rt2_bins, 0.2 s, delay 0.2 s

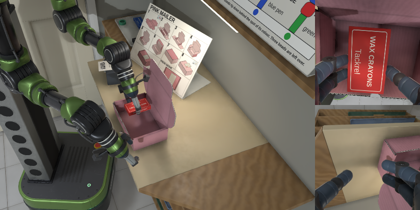R 436 -364 131, 30 43 -85, -55 81 22, 43, tips 0 -31 145, 12 29 146, -12 29 146. L 424 -118 100, 12 7 -99, 45 -89 0, 50, tips 0 33 145, 12 -34 147, -12 -34 147. Base. Camera 542 -976 961, -2 71 -70, 100 4 1

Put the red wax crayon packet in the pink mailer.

0 128 128 128 128 128 128 168 128 128 128 128 128 128 128 128 128 128 128 110 128 128 128 184 128 128 128 128 128 128 128 128 128 128 128 128
